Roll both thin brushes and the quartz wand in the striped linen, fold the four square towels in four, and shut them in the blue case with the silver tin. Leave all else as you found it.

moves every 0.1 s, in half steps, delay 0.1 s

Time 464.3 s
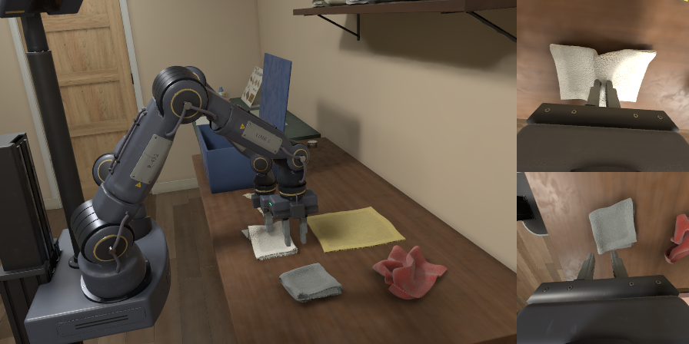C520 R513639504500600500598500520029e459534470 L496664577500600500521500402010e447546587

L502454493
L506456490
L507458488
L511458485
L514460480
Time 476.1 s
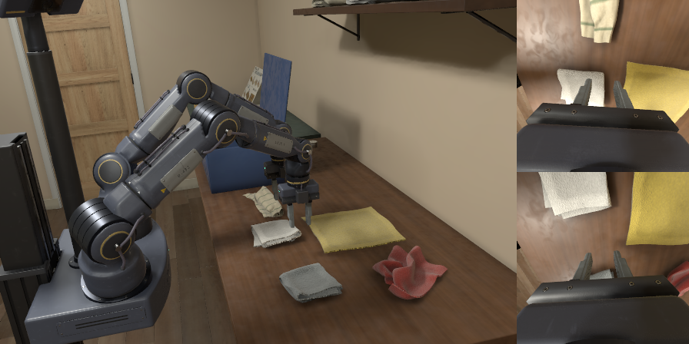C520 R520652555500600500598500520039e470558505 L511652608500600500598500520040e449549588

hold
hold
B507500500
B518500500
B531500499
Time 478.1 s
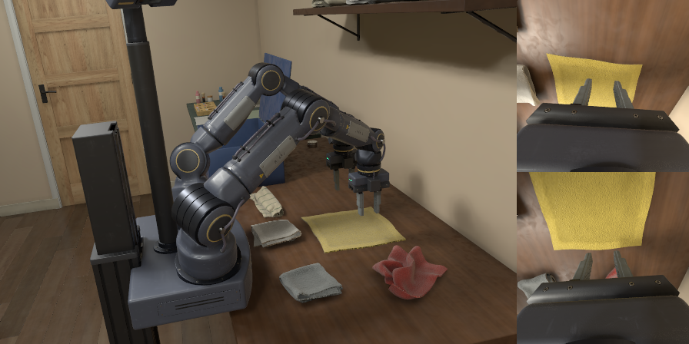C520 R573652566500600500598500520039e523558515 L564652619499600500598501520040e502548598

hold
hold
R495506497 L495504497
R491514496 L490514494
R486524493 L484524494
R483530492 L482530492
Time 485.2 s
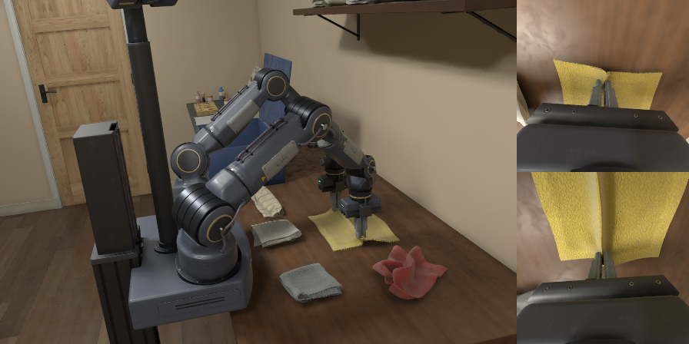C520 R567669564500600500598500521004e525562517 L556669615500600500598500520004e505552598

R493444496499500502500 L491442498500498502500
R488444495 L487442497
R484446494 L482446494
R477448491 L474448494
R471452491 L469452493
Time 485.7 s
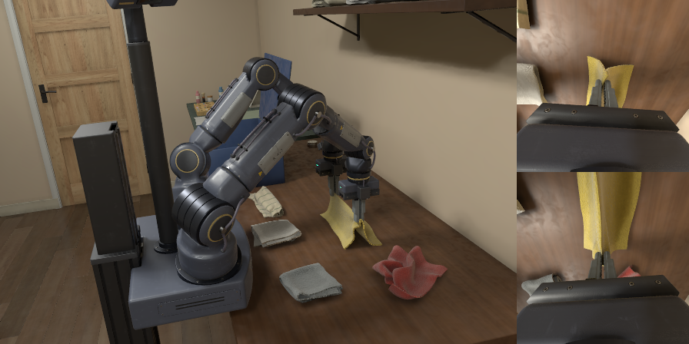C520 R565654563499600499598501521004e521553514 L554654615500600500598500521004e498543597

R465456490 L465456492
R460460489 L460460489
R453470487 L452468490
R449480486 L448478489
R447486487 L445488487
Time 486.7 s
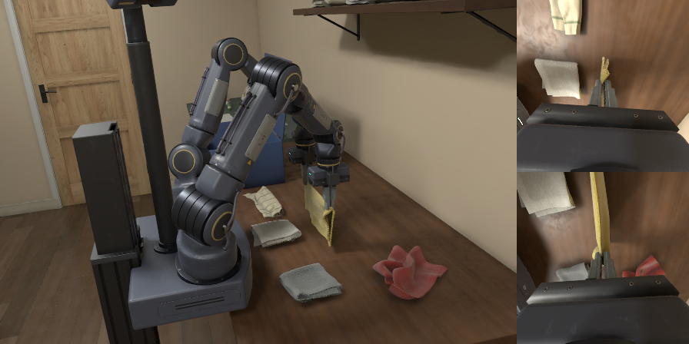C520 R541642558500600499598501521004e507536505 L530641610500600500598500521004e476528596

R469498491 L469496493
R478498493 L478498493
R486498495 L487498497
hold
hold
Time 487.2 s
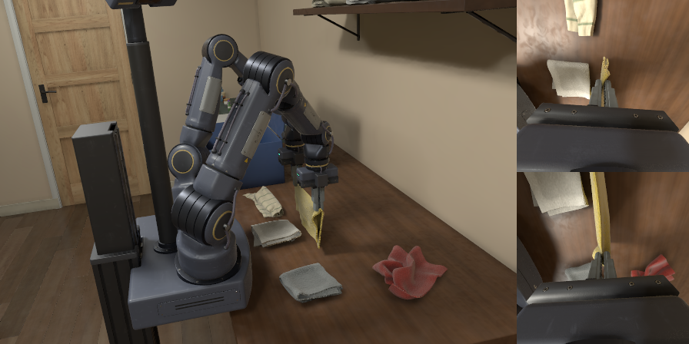C520 R534641557499600499598501521004e503533504 L523641608500600500598500521004e470525596

hold
hold
hold
hold
hold
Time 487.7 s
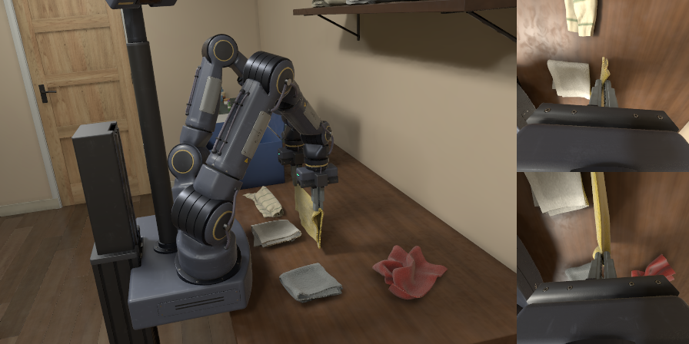C520 R534641557499600499598501521004e503533504 L523641609500600500598501521004e470525596

hold
hold
hold
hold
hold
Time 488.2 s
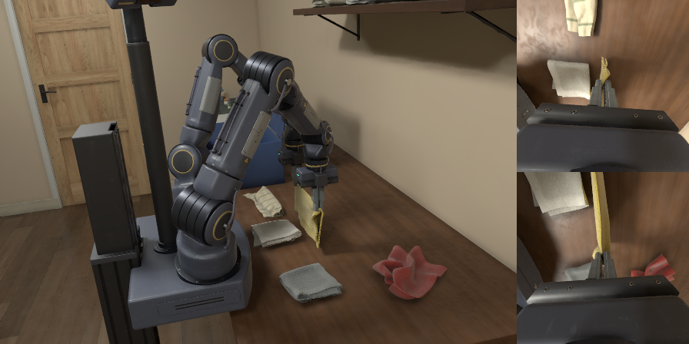C520 R534641557499600499598501521004e503533504 L523641609500600500598500521004e470525596

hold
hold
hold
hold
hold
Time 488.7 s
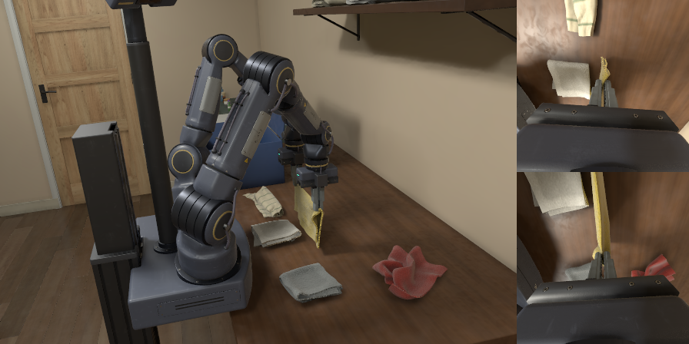C520 R534641557499600499598501521004e503533504 L523641609500600500598500521004e470525596

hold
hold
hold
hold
R506506499 L504506499
R513514503 L512514499
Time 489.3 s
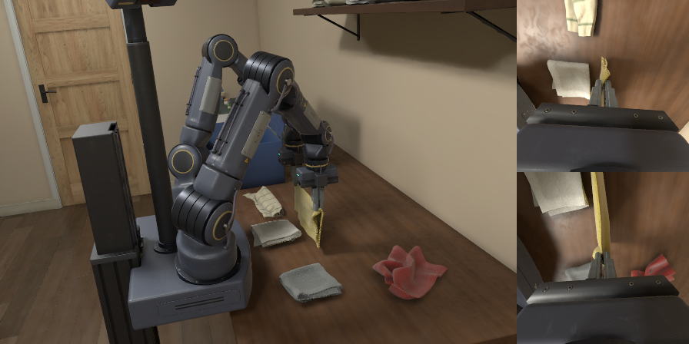C520 R534641557499600499598501521004e503533504 L523641609500600500598500521004e470525596

R524522504500500502500 L523522502500500502500
R528526505501500504500 L528526503500502506500
R533528506500500508500 L532528504498502509500
R533528506499500511500 L533530506496500509500
R533526506499500511500 L533528506496500509500
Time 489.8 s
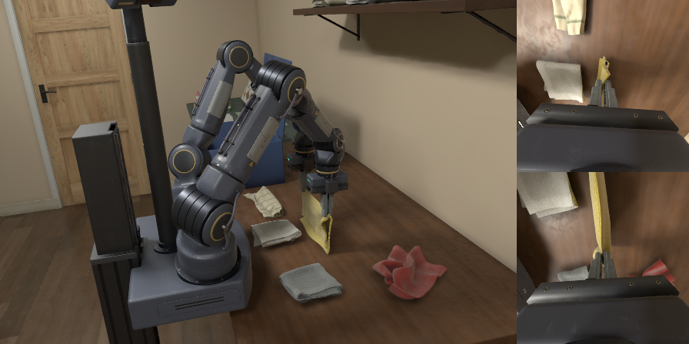C520 R541648558495600499598505521004e510539507 L530648610495600499598505521004e481530596

R533526506497500511500 L533526506499500511500
R533528506497500511500 L532526504499500511500
R533528506499500511500 L530528505499500511500
R530526505499500511500 L531526507497500513500
R530526505497500513500 L533526506497500513500
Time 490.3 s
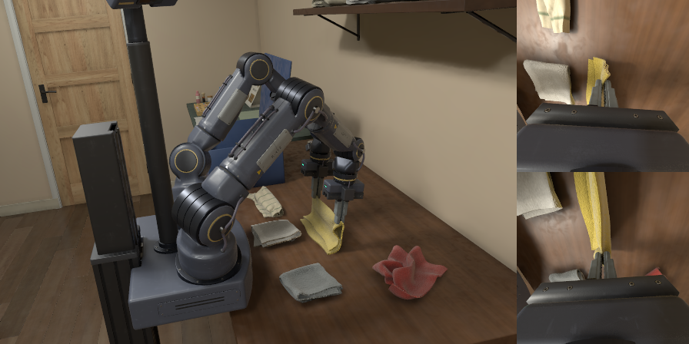C520 R550655560485599497597516521004e520550511 L539655612485599497597515520004e494540596

R533528506497500513500 L533528506497500513500
R533528506497500513500 L531528507497500513500
R531528507497500513500 L531526507497500513500
R531528507497500513500 L531526507497500513500
R531528507497500513500 L531528507497500513500
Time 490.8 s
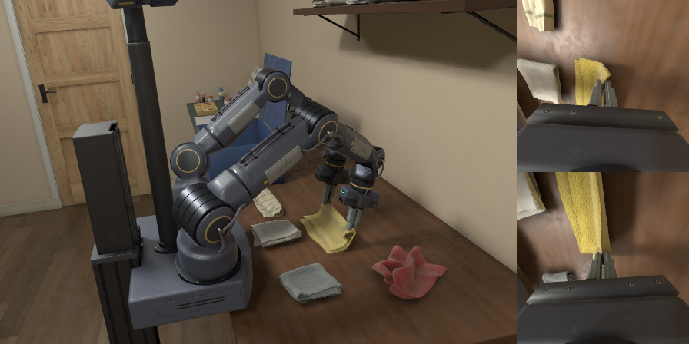C520 R559663562473596494594528520004e528565515 L548663614473596494594528520004e507553597

R532528504497500511500 L533528506497500511500
R532528504497500511500 L533528506499500511500
R530526505499500511500 L530526505499500511500
R524524504498502509500 L524524504499500511500
R515518502500500506500 L517516504500500506500
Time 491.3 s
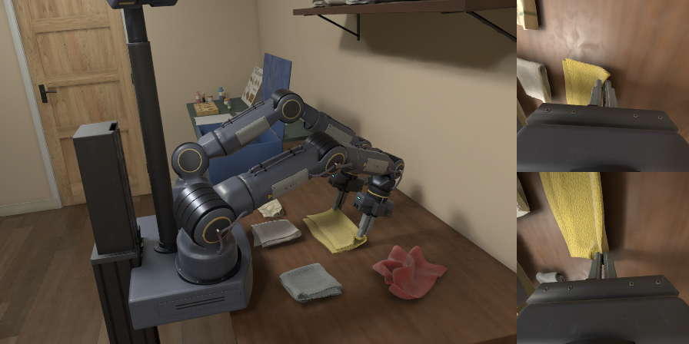C520 R568670564463592492590538520004e533586520 L557670615463592492590538519004e516570598

R506508499 L506508500
L501500498500500502500
R498498499500500500500 L498498499
R498498499
hold
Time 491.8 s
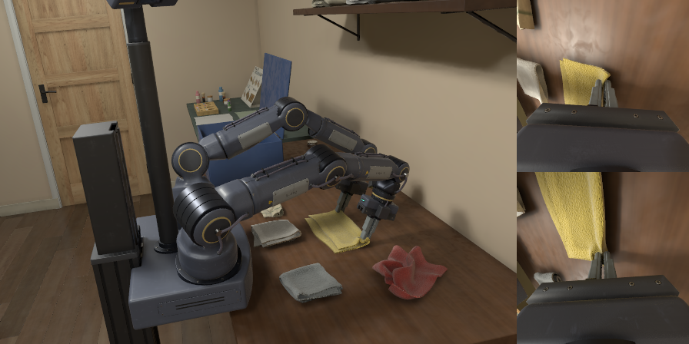C520 R570672564461592492590540519004e534595522 L558672616460591492589541519004e519577598

hold
hold
R497498497
R497498495
hold
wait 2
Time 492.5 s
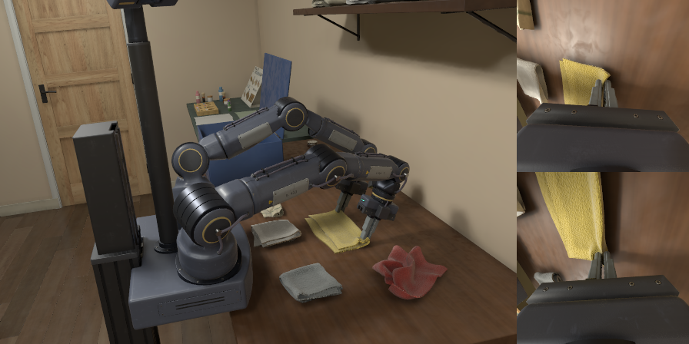C520 R569672564461592492589540519004e534595522 L558672616460591492589541519004e519577599

R497496497500500500514 L498496499500500500514
R497494497500500500520 L498492499500500500520
R497492497 L498492499
R497492497498500500524 L498492499500500500524
R497492497 L498492499
R496494499
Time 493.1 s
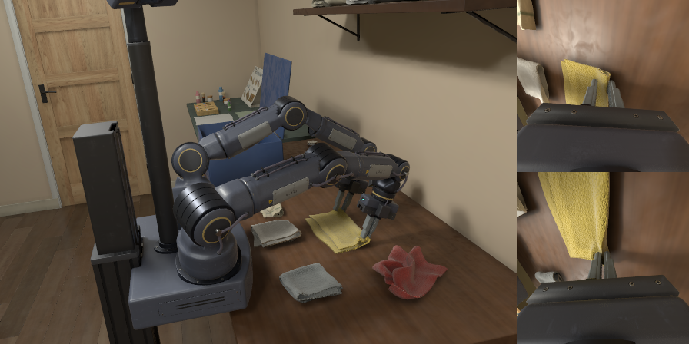C520 R570671564461592492590540519004e534594522 L558671616460591492589541519026e518576599

L497496497
hold
R497498497 L500496498
hold
L498498499
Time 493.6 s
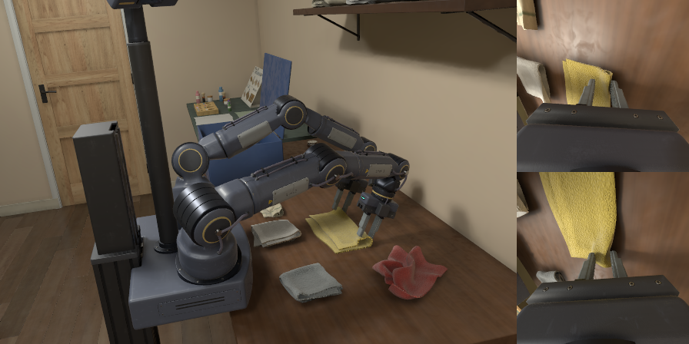C520 R569670564460591491589541519028e534595522 L558670616460591492589541519028e518575599

hold
hold
hold
R497494497501500498500 L500488498501500496500
R500488498503500495500 L502478500503500489500
R500480498502500491500 L506464499504502483500
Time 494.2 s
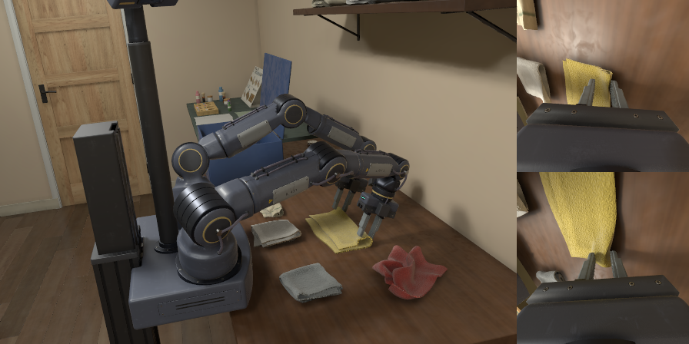C520 R570670564461592492590540519028e534593522 L559669616462592492590539519028e518574599

R502476500503500489500 L506458499505504478503
R503470497505500486500 L504462493503514479500
R504466493504500484500 L501470487499524482507
R504462484504500483500 L500478484498532486500
R504462476504500483500 L498484484499534488503
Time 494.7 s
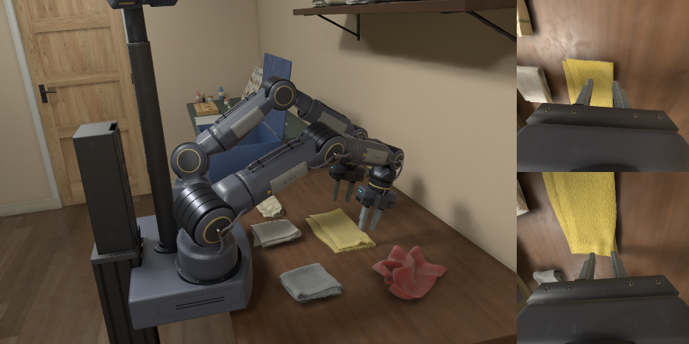C520 R571663563472596494594528520028e533580518 L560660614478598497597522508035e511560597

R504464466504500484500 L497488480499534488500
R502466460503500487500 L495486481499534488504
R504468458503500487500e484446471 L495486481497534488500
R504468458503500487504e482448471 L498486482497536488503
R504468458503500489500 L498486482497536488500
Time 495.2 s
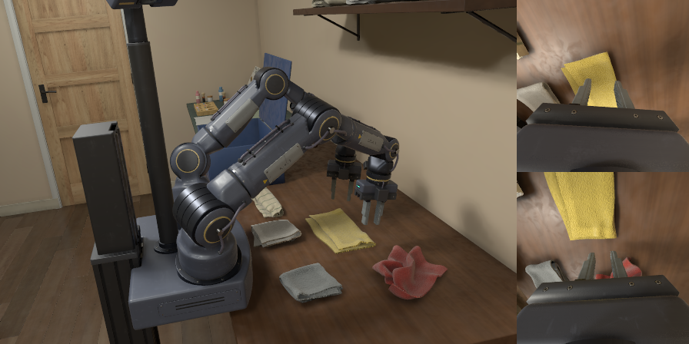C520 R572654554486599497597515521028e529562510 L559657610489599500597511476046e506552596

R504470458503500489500 L497486480499534488504
R503470456503500487500 L497486480499534488500
R501468456501500487500 L495488481497534488500
R502470458502500491500 L495494479498534492500
R503470456502500491500 L494498477499536496503
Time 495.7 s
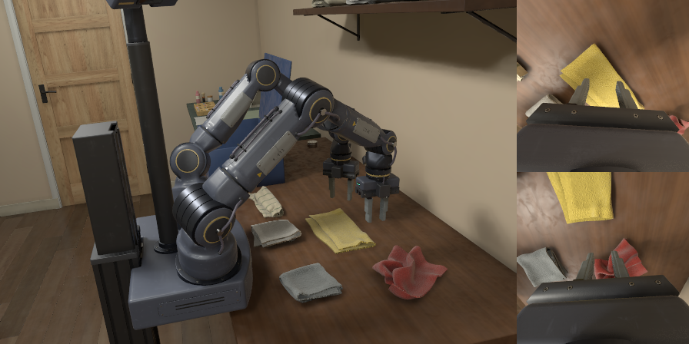C520 R573646544496600500598504521032e523549501 L559654605499600500585501447049e500545598

R505474453 L495502470500538498500
R505474455500500498503 L495504470500536500500
R505474455500500498500 L495504470500536500500
R505474453 L495504470500536500503
R503478454500500500496 L493504471500536500500
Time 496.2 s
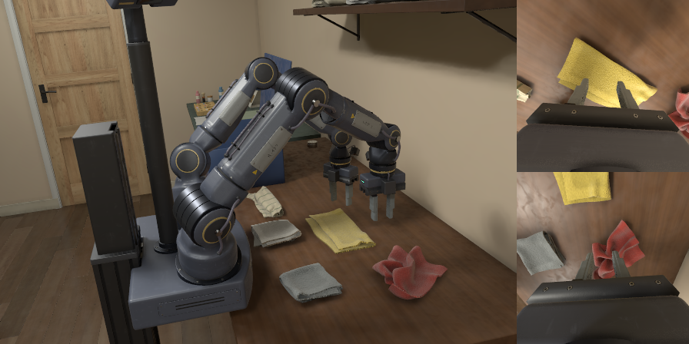C520 R575640532500600501598500521035e520543492 L558656598500600500563500422056e499544598

R503476454 L493506471500538500500
R503476454 L495506472500536500500
R503476454500500500505 L495504472500534500500
R502478460 L494504475500532500500
R502482467 L495502481500526500505
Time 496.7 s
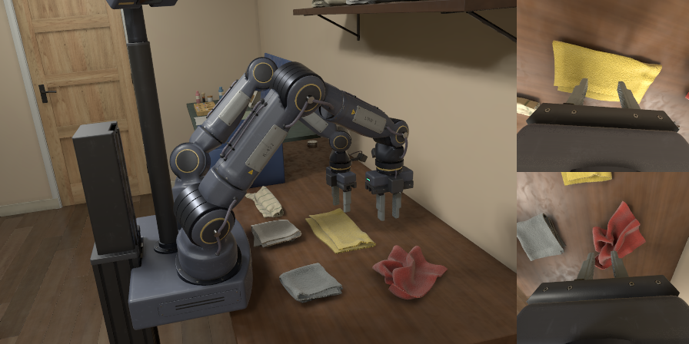C520 R576634520500600501598500521030e517539484 L557657591500600500534500406055e499545597

R502488475 L496502484500520500500
R501490481 L497502488500514500500
hold
L498498499500502500505
L498498500500500500497
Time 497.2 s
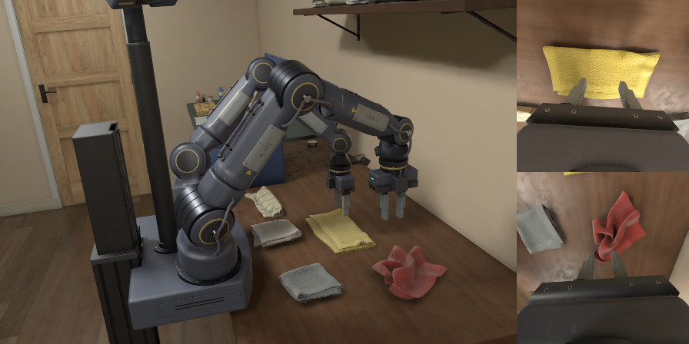C520 R577632515500600501598500521030e515537480 L556658588500600500521500402060e500545597

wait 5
R498498499
hold
R498498500
hold
hold
hold
R495502505 L495500503500496498503
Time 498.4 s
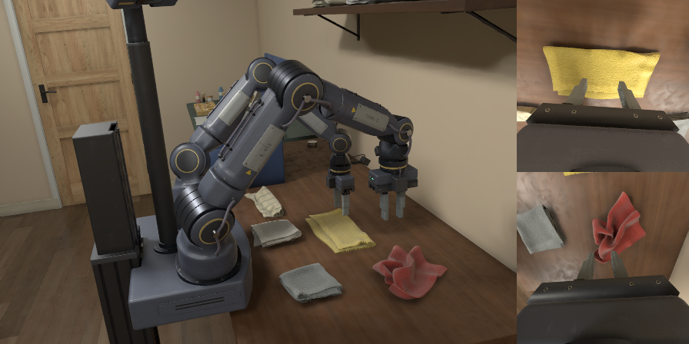C520 R576631515500600501598500521030e515537480 L556658588500600500521500402057e500545597

R491506513 L493500506500490498497
R486510520 L490500511500482500500
R484514527500500500503 L491500513500476500500
R480518536 L488500518500470500500
R475520541 L486502520500466500492
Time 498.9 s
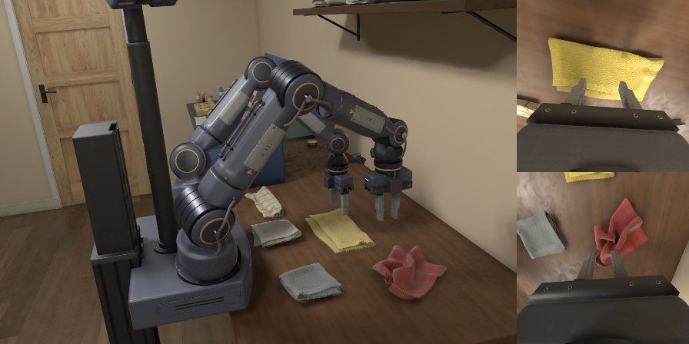C520 R574634520500600501598500521030e516538482 L555658590500600500535500406056e499544597

R474522544 L485502520500464500492
R474522544500500500503 L484502518500464500500
R474522544500500500495 L485502520500464500496
R475522541500500500494 L485502520500464500492
R474524544 L485502520500462500500
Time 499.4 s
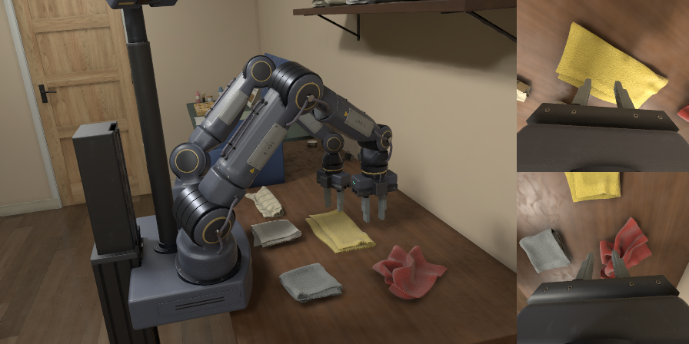C520 R568640532500600500598500521033e516539489 L551659596500600500563500422038e498543597

R474524544 L485502520500464500496e496498507
R474522544 L485500520500464500500
R473522542 L485500522500464500496
R475524541 L486502520500464500500
R475528541e498514542 L486504518500464500500
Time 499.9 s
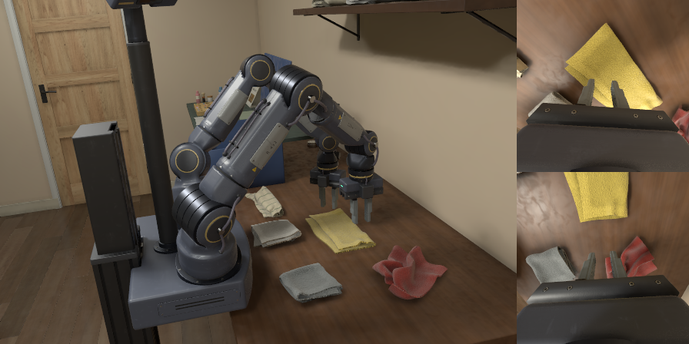C520 R562647544500600500598500521027e517542497 L548660602500600500585500448030e496542598

R477530539e500516541 L484506518500464500500
R476534535500500500503 L484508517500462498500
R475536533 L486510516502462500500
R477538533 L485512514502464500497
R479538532 L485512512500464500500
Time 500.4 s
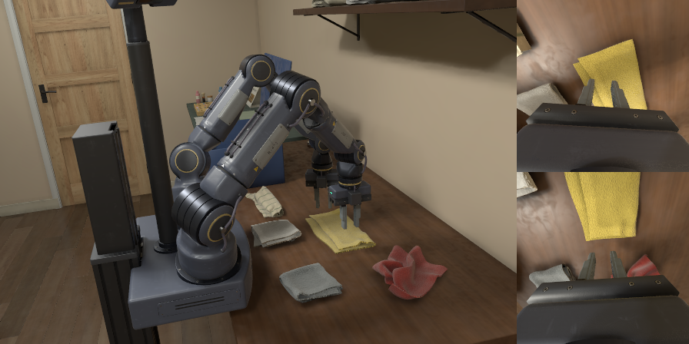C520 R556656554499600500598501521027e517546507 L544662606500600500598500479030e496542597

R479538530500500498503 L485510514500464500496
R480542528500500498496 L485510514500464500500
R485546522 L483514515500464500500
R491542513 L486522512500468500500
R493536506502500500506 L490528511500476500500
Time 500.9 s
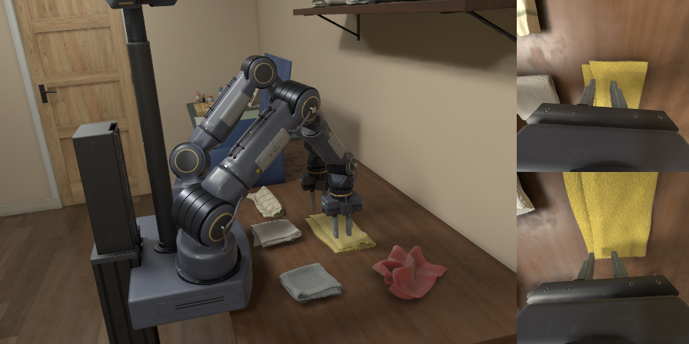C520 R552668561500600499598500521030e518552516 L541666610500600500599500512026e497542596

R496528499 L493532504500486500500
R498518499500500500500 L496530501
R500510498 L498520499
R500502498
hold
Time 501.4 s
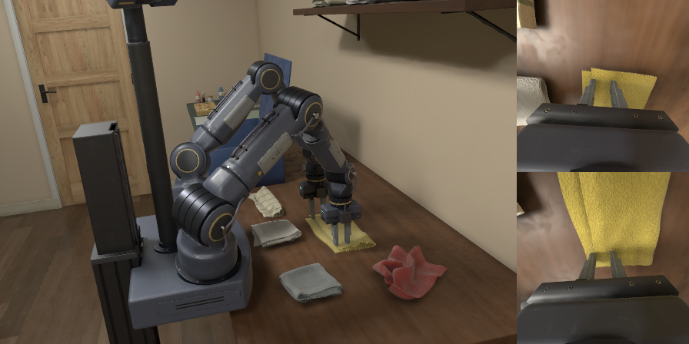C520 R551673562500600500598500521026e520556519 L540673612500600500598500521026e502547597

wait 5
L499498496
hold
hold
hold
hold
R498502499 L500502498
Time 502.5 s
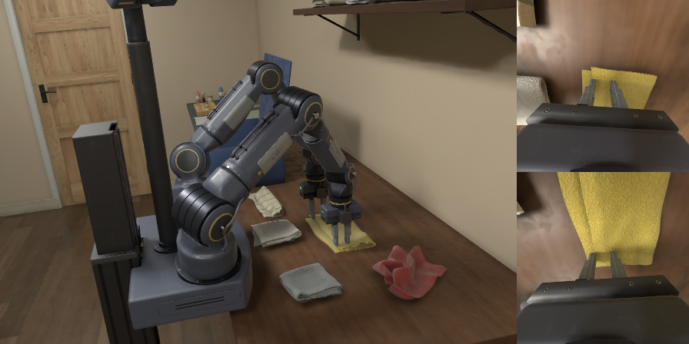C520 R551673561500600500598500521026e520556519 L540673611500600500598500521026e502547597

R498504499
R500506498 L500504498
R500504498 L498502499500500500497
R500504498 L498504499500500500509
R498506499500500500495 L500504498502500500504
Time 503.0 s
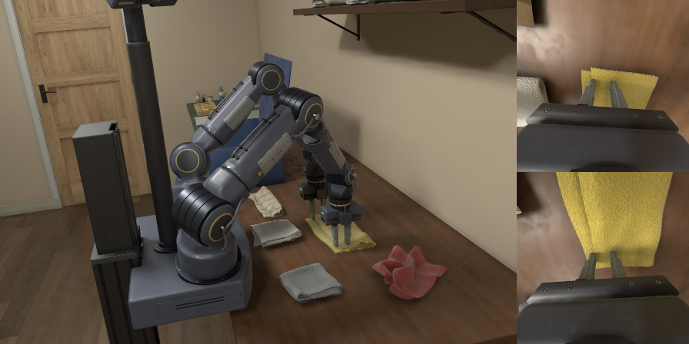C520 R551674561500600500598500521026e520557519 L540674611500600500598500521026e502548597

R498506499
R500506498 L498502499500500500500
L498504499500500500508
hold
L498502500500500500500
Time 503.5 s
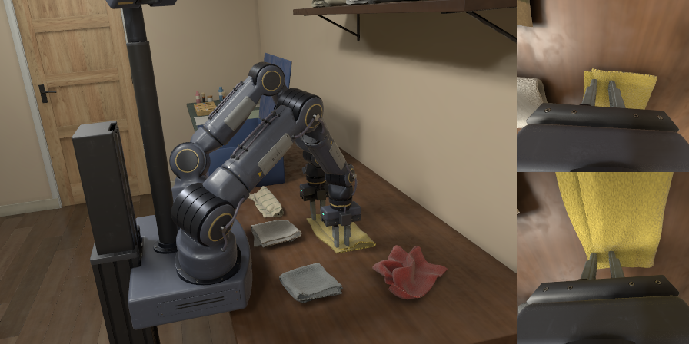C520 R551675562500600500598500521021e521558519 L540675611500600501598499521021e503548597

R498504499500500500496 L498502500500500500496
hold
L498502499500500500500
hold
R497504497500500502494 L498502499500500500495
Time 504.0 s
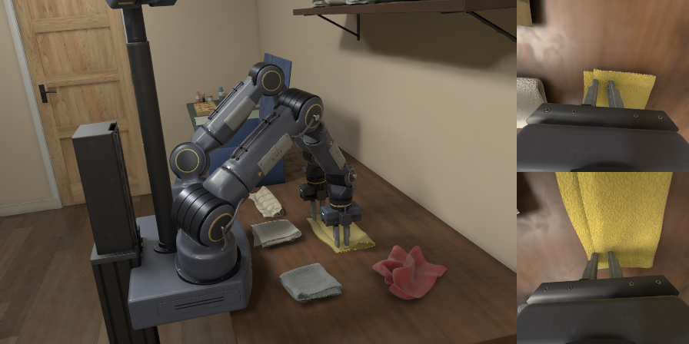C520 R551675562500600500598500521018e521558519 L540675611501600500598499521018e503548597

hold
hold
hold
R495504497500500500496 L498502499500500500496
hold
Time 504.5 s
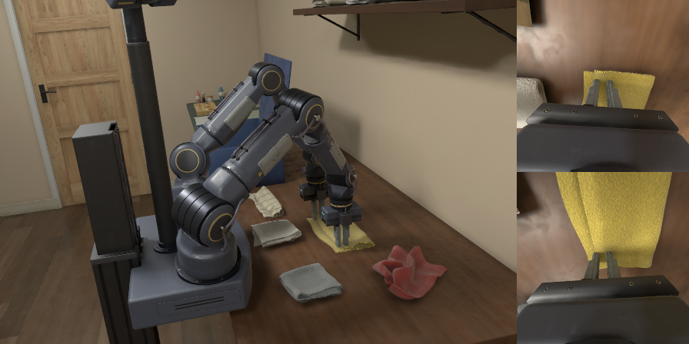C520 R552675562500600500598500521010e521558519 L540675611501600500598499521010e503548597

L498504499500500500497
hold
R498504499498500500497 L498502499
hold
R498506499
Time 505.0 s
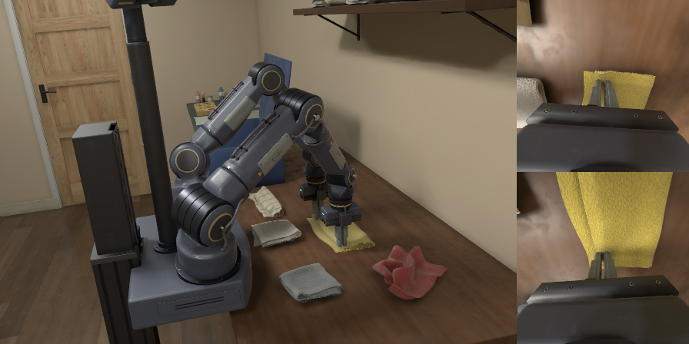C520 R551675562500600500598500521004e521558519 L540675611501600500598499521005e503548597

hold
R498504499500500500497 L498502499500500500497
hold
hold
hold
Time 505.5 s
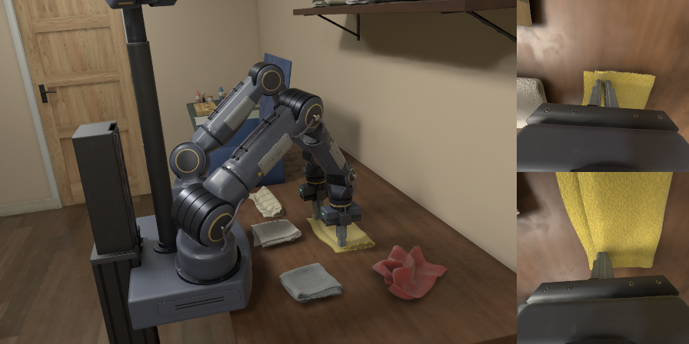C520 R551675562500600500598500521000e521558519 L540675611501600500598499521005e503548597

hold
hold
hold
L498504499
hold
L498502499
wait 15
R497506497
hold
R497504497
hold
hold
hold
hold
hold
hold
hold
R498506499
hold
R497504497
hold
hold
hold
hold
hold
hold
hold
R498506499
hold
hold
R497504497
hold
hold
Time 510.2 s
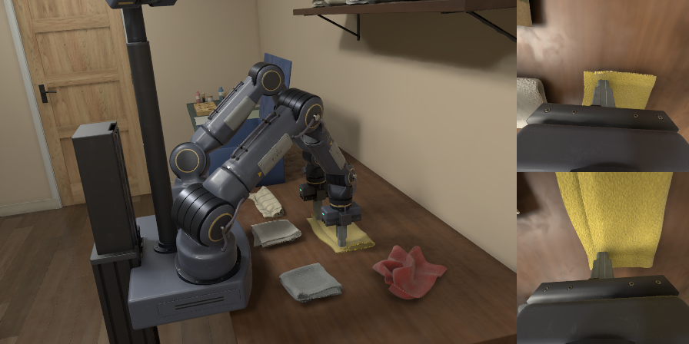C520 R551675562500600500598500521000e521558519 L540675611501600500598499521000e503548597

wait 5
R499494494500500500506 L500498498500500502507
R500482492500500500509 L500492498500500502513
R503466487 L500482498
R506452482500500502514 L499474496500500500522
R514448467 L502468493
R525450450500498500505 L505466488500500500521
